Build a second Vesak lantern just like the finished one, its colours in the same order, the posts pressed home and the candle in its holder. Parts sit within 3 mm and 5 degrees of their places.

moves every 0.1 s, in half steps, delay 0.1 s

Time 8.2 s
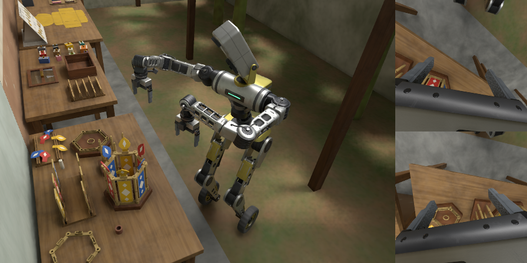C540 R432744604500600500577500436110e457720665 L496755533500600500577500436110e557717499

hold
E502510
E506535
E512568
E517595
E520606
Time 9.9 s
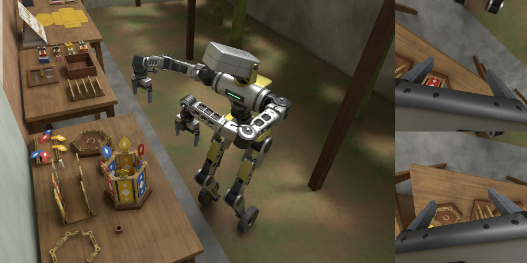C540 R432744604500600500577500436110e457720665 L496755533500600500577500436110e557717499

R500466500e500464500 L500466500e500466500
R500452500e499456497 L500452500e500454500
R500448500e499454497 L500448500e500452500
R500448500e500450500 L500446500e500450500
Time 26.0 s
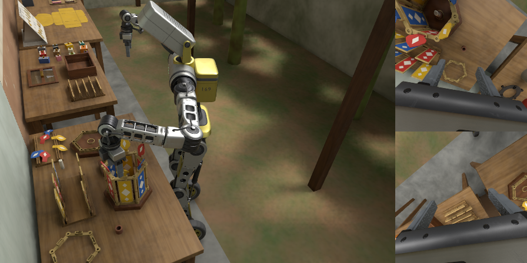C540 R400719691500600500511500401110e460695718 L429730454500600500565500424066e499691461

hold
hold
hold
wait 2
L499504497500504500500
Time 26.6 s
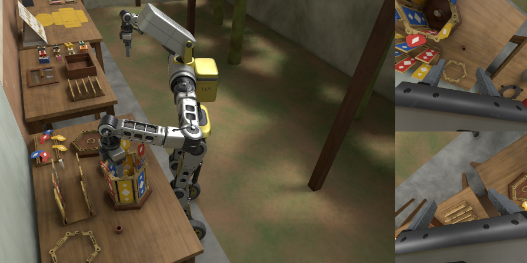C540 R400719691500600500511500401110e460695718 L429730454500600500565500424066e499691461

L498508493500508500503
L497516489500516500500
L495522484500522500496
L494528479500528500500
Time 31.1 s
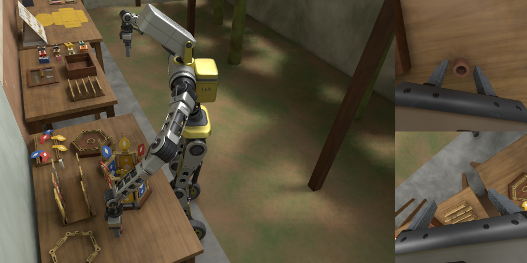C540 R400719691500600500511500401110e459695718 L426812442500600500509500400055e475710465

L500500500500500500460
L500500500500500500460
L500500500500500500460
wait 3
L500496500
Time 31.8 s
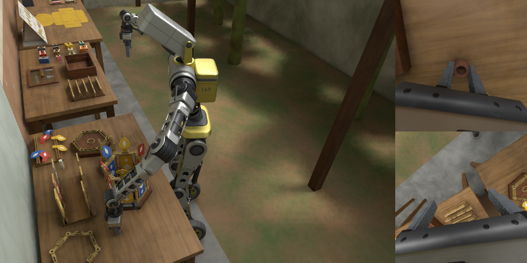C540 R400719691500600500511500401110e459695718 L426812442500600500509500400029e475710465

L500488500
L500476500
L500464500
L500448500
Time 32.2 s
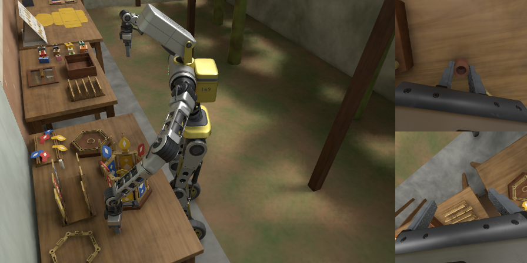C540 R400719691500600500511500401110e459695718 L426808442500600500509499400029e477708464

L501432498
L500416500
L500406500
L498402499
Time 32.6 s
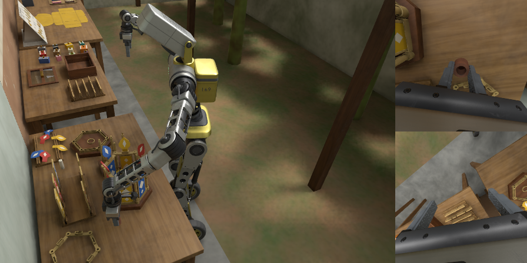C540 R400719691500600500511500401110e459695718 L426793442500600499509499400029e483701462

L498400499
L498400499
L500400500
L500400500
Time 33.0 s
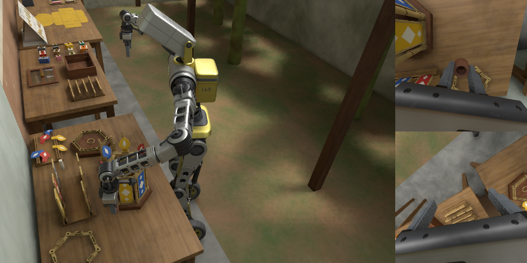C540 R400719691500600500511500401110e459695718 L426772442500600499509499400029e491695461

L500400500
L500400500
L498402499
L499410502
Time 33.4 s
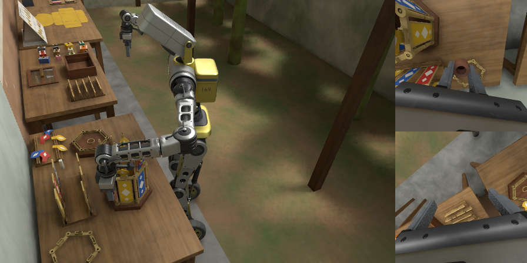C540 R400719691500600500511500401110e459695718 L426750442500600499509499400029e495693461

L499424502
L500446500
L500466500
L502486501
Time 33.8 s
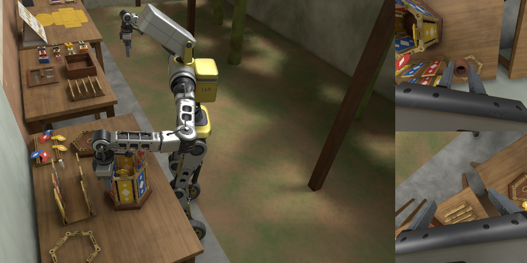C540 R400719691500600500511500401110e459695718 L426736442500600500509500400029e494692461

L500496500
hold
L500500500
B500500501
B500500510
B500500525
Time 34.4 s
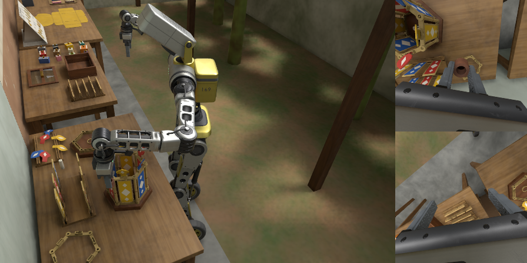C540 R400719691500600500511500401110e459695718 L426734442500600500509500400029e494692461

R499500497 L503500499 B500500543
L503500497 B500500556
R499500497 B500500564
B500500566
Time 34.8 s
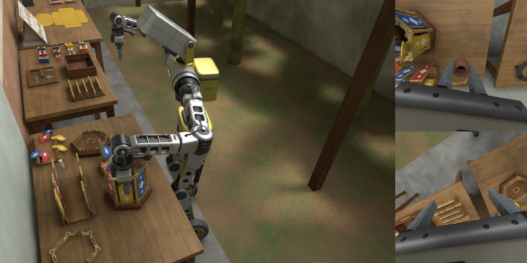C540 R387719677500600500524500403110e445696713 L448734433500600500522500402029e509692462

B500500562
B500500552
B500500536
L499500502 B500500518
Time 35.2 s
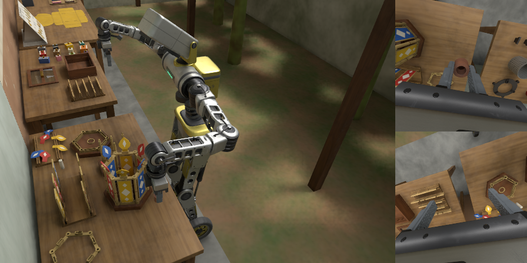C540 R375719656500600500541500409110e424696701 L475734427500600500538500408029e533692466

R500500503
L496500502 B502500499
R500500503 L497500500 B504500499
B506500500
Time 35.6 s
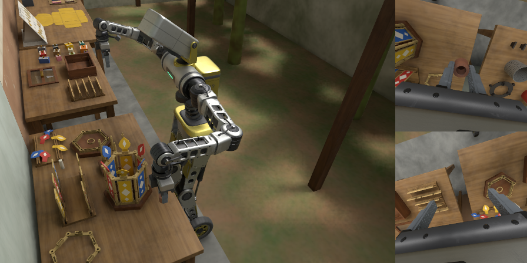C540 R373719655500600500542500409110e421695699 L477734427500600500540500408029e536692467

B507500500
B508500500
R500500500 B509500500
B510500501
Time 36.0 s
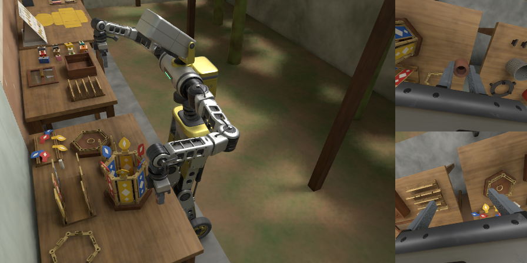C540 R370719654500600500542500409110e418695698 L475734425500600500540500408029e533692465

B510500500
B510500500
B510500500
B510500500
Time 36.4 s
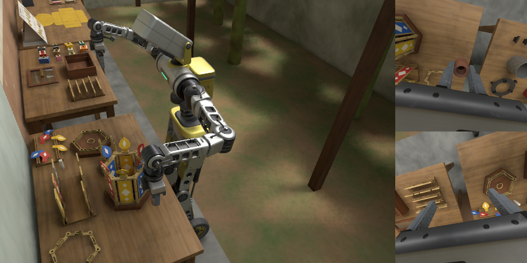C540 R367719652500600500542500409110e415695696 L471734424500600500540500408029e530692464

B509500500
B508500500
B506500500
B505500500
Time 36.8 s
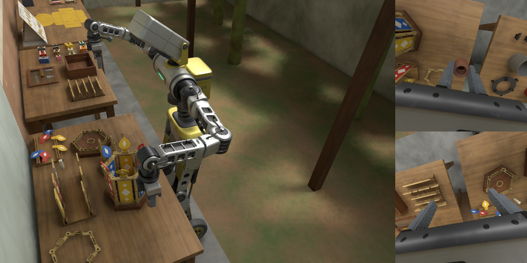C540 R363719650500600500542500409110e411695694 L467734422500600500540500408029e526692462

hold
B501500500
hold
hold
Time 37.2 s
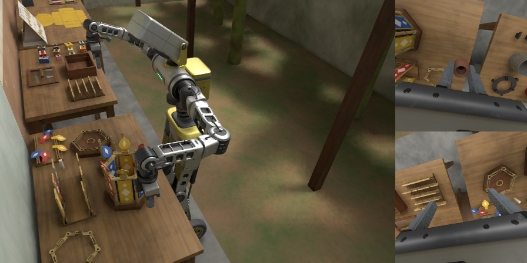C540 R362719650500600500542500409110e410695694 L466734421500600500540500408029e525692462

hold
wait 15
R500500500500492500500
R500500500500482500486
R500500500500464500500
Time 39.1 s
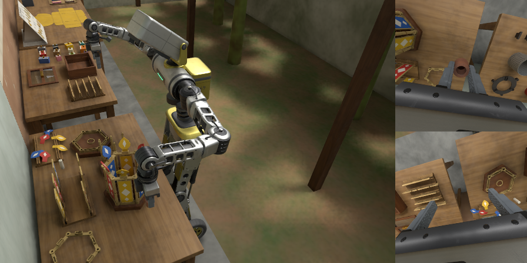C540 R362719650500600500544500410110e410695694 L466734422500600500540500408029e525692462

R500500500500446500484
R500500500500432500500
R500500500500424500486
R500500500500420500500
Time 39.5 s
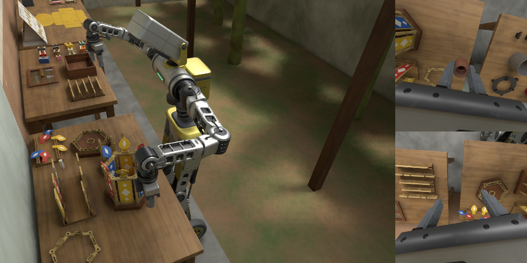C540 R362719650500600500573500432081e410695694 L466734422500600500540500408029e525692462

R500500500500420500486
R500500500500420500500
R500500500500420500486
R500500500500428500500
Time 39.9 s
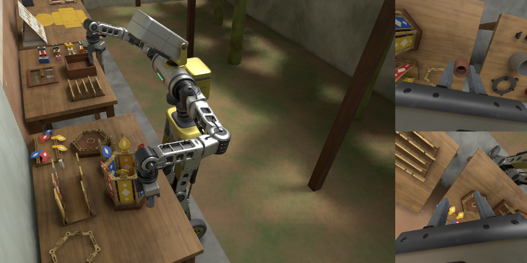C540 R362719650500600500599500484053e410696694 L466734422500600500540500408029e525692462

R500500500500438500500
R500500500500456500500
R500500500500472500500
hold
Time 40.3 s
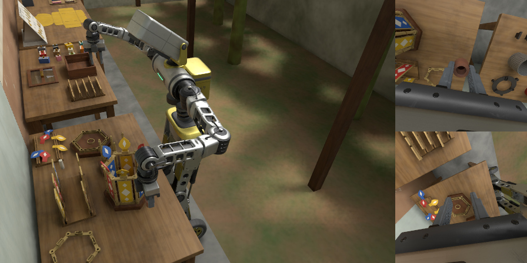C540 R362719650500600500596500528039e410696694 L466734422500600500540500408029e525692462

R500500500500496500500
hold
hold
B499500500
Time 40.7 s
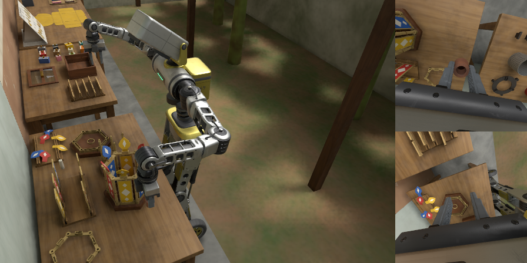C540 R362719650500600500594500534039e410696694 L466734422500600500540500408029e525692462

B491500500
B477500500
B466500500
B466500500
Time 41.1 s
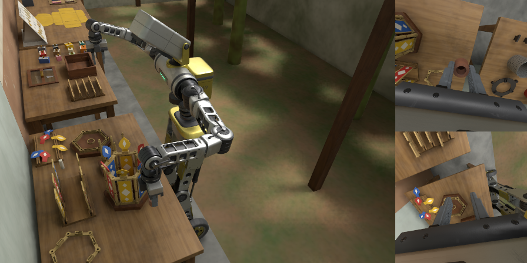C540 R367719652501600500594499534039e413696695 L471735424501600500540500408029e528692463

B477500500
B492500495
B501500481
B503500466
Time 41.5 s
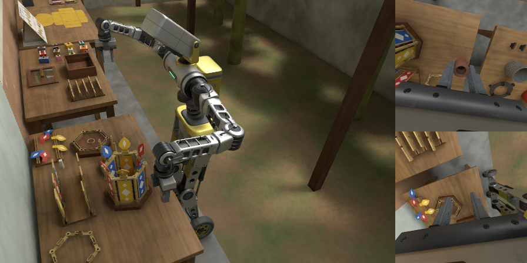C540 R376719657500600500594500533039e423696700 L478734428500600500539500408029e538692468

R500500503 L499498502 B501500459
L499498502 B500500465
L500500500 B500500481
R499500497
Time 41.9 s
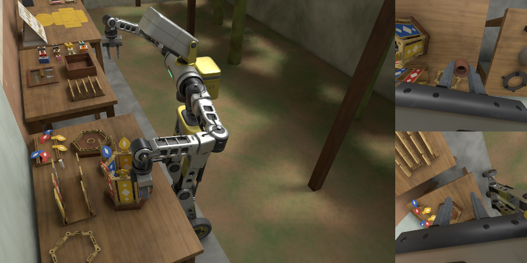C540 R383719669500600500597500523039e434696707 L459734431501600500529499404029e523692464

L504500498 B499500500
L503500499 B499500497
B500500495
B500500493
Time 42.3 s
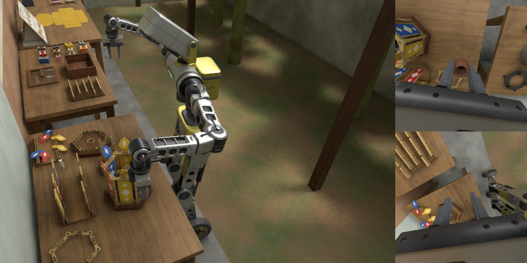C540 R383719670500600500598500522039e435696708 L459734431500600500528500404029e522692464

B500500492
B500500490
B500500489
B500500488
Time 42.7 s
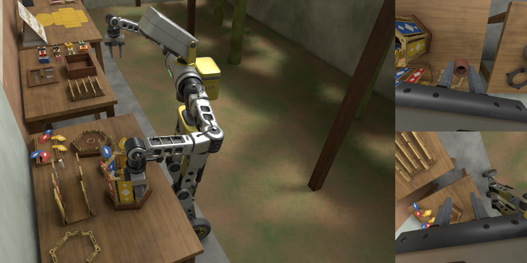C540 R385719673500600500598500520039e438696709 L455734432500600500526500403029e519692463

B500500487
B500500486
B500500485
B500500484
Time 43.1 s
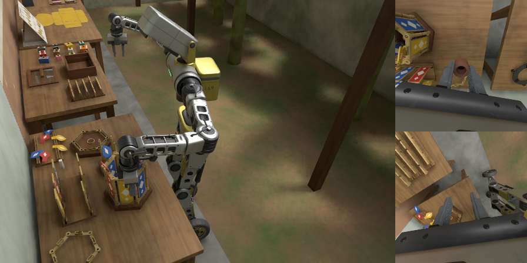C540 R388719677500600500599500516039e443696711 L448734434500600500522500402029e514692462

B500500483
B500500483
B500500482
B500500482
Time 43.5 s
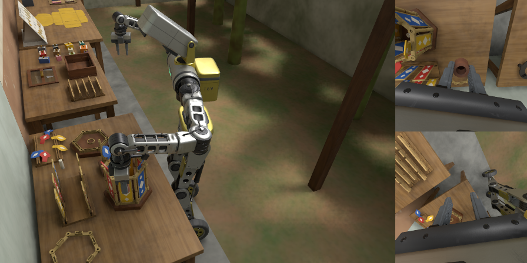C540 R393719683500600500599500511039e449696714 L441734437500600500517500402029e508692462

B500500482
B500500482
B500500482
B500500482
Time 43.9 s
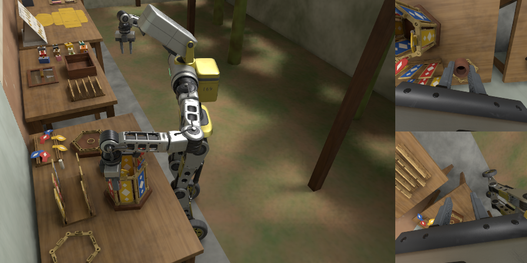C540 R398719688500600500600500505039e455696717 L432734440500600500512500401029e501692462

B500500483
B500500483
B500500484
B500500485
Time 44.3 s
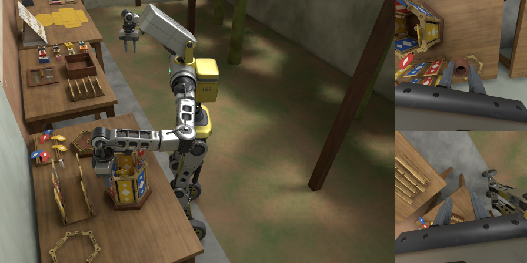C540 R403719693500600500600500500039e462696719 L424734444500600500507500400029e494692462

B500500486
B500500487
B500500488
B500500489
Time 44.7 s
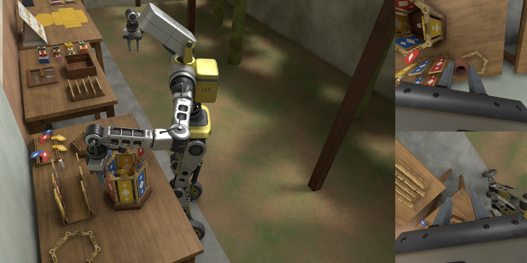C540 R407719697500600500600500496039e467696720 L418734447500600500503500400029e488692462

B500500490
B500500492
B500500493
B500500495
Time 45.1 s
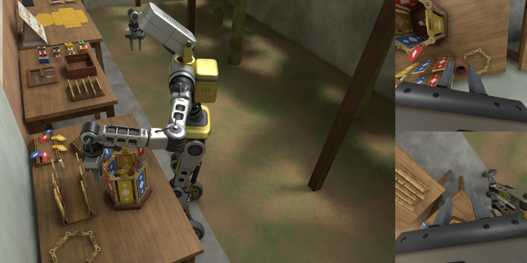C540 R410719700500600500600500493039e471696721 L414734449500600500500500400029e484692462

B500500496
hold
hold
hold
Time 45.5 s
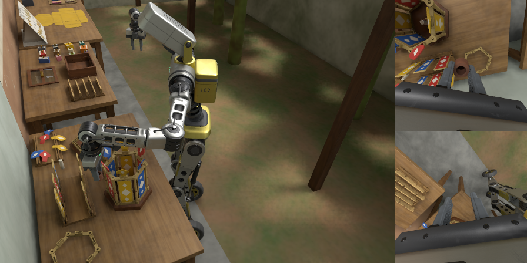C540 R411719701500600500600500493039e472696721 L413734450500600500499500400029e483692462

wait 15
B497500500
B488500500
B477500500
B472500500
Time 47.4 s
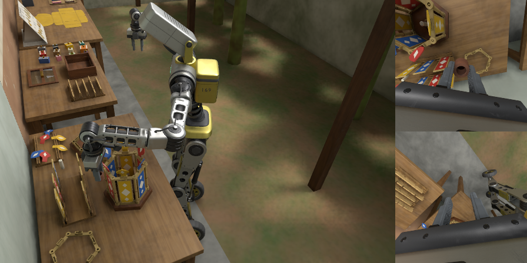C540 R413719701500600500600500493039e474696721 L416735450501600500499500400029e485692463

B480500500
B493500497
B501500489
B502500477
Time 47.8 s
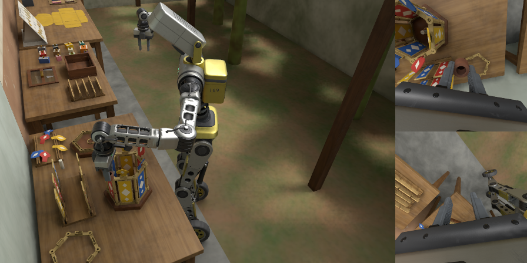C540 R422719701500600500600500492039e483696722 L423734450500600500499500400029e493692463

L500498502 B501500465
R506498503 B500500455
L498500502 B500500446
B500500438
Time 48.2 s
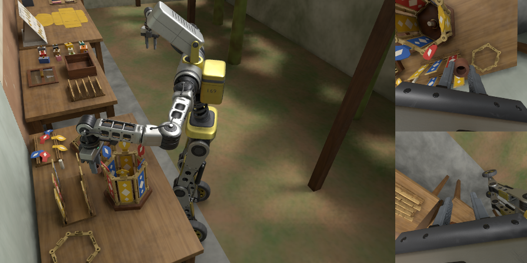C540 R434719710500600500598500481039e495696723 L406734461500600500487500401029e480692465

B500500431
L500500502 B500500425
B500500422
B500500420
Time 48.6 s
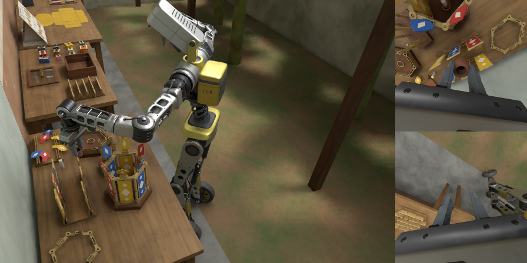C540 R460719723500600500592500461039e521695724 L381735485500600500467500406029e455692473

R502500500 B500500420
B500500421
B500500425
B500500430
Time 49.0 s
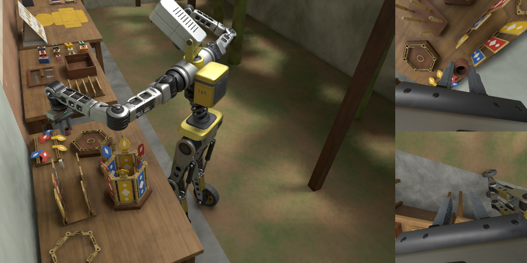C540 R492719731500600500580500441039e552695717 L359735518500600499446500416029e428692489

B500500437
B500500445
R498500501 L499500498 B500500454
B500500464
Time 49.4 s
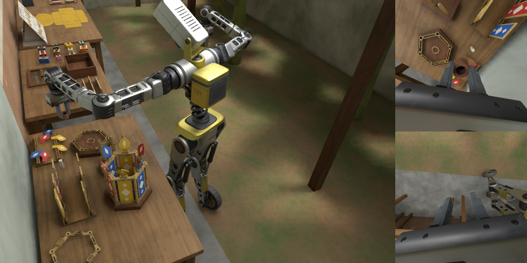C540 R517719732500600500568500427039e574695706 L348735546500600499432500427029e410692506

L501500497 B500500475
B500500486
R497500499 L501500497
L501500497
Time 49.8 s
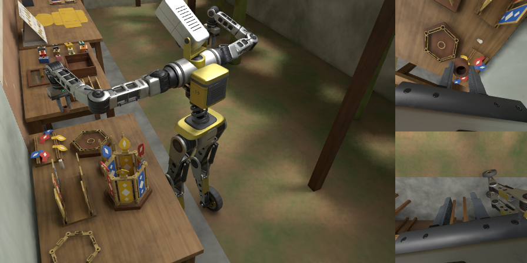C540 R526719731500600500563500423039e583696701 L346734556500600499427500432029e403692514

hold
hold
hold
E509500
E531500
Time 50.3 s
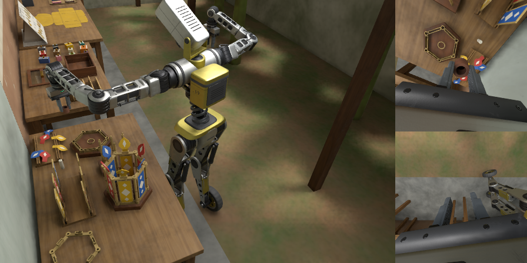C540 R525719731500600500564500423039e583696701 L346734556500600500427500431029e403692514

E560500
E581500
E581500
E559500
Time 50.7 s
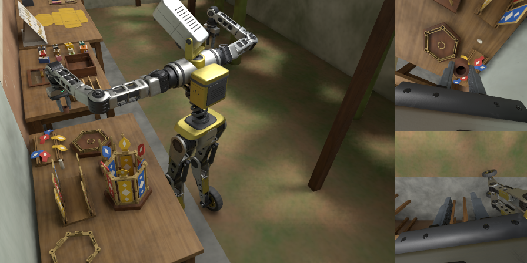C540 R525719731500600500564500423039e583696701 L346734556500600500427500431029e403692514

hold
hold
hold
hold
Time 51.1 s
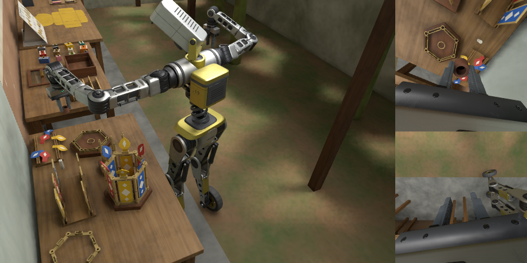C540 R525719731500600500564500423039e583696701 L346734556500600500427500431029e403692514

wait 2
L503506506500498500500
L505514515500494500500
L512528530500486500500
L517540546500480500500
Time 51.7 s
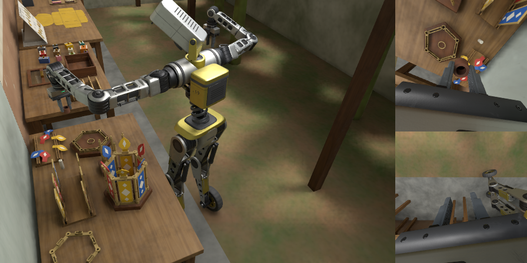C540 R525719731500600500564500423039e583696701 L346736557500600499429500430029e403692514

L521550557500476500500
L525554564502474500500
L525558566502474500500
L524558563502474500500
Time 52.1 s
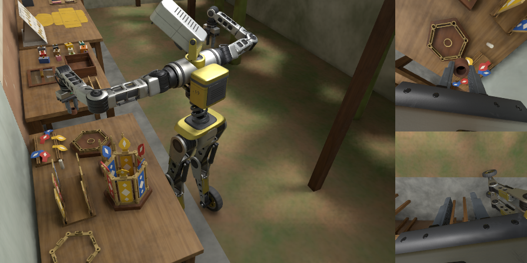C540 R525719731500600500564500423039e583696701 L351746569500600500441500419029e401693517

L523562555500478500500
L519568543500482500500
L511576526502490500500
L505580513502494500500
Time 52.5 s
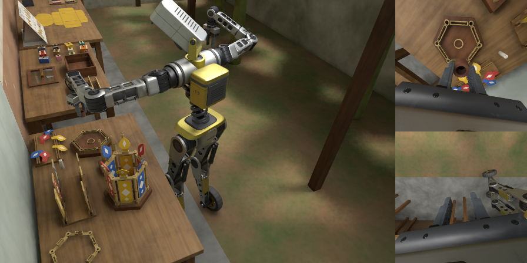C540 R525719731500600500564500423039e583696701 L355759580500600500455500411029e397696522

L501580504
L500580502
L500582500
L502582500
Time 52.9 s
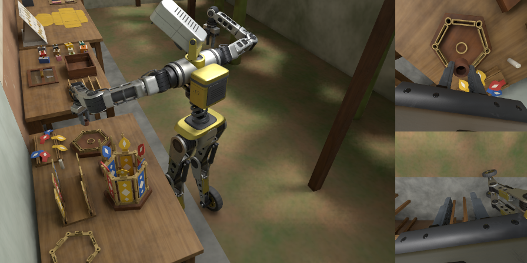C540 R525719731500600500564500423039e583696701 L356777582501600500458501409029e396701526

L500574500e492518520
L500564500
L498544500500500502500
L502528500
